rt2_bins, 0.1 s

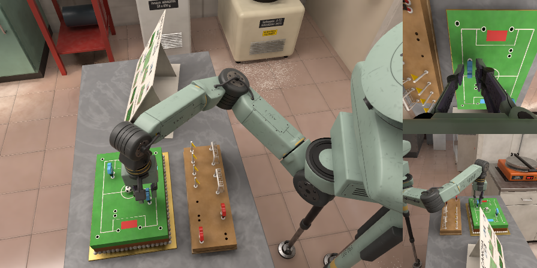R 694 114 117, 0 0 -100, 94 33 0, 24. Base. Camera 461 481 907, 12 -60 -79, -98 -20 0

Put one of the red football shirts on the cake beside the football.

0 128 129 140 128 128 128 203 128 128 128
